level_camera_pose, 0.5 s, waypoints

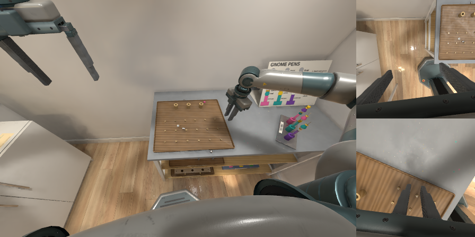R 297 541 440, 1 100 0, 32 0 -95, 26. L -327 208 321, 0 100 0, 98 0 18, 128. Base. Camera 1457, 0 79 62, 100 0 0
R574635360501600500532500405026 L418552330500600500598500518128 B500500500

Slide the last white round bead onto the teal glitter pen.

R523644358500600500532500405026
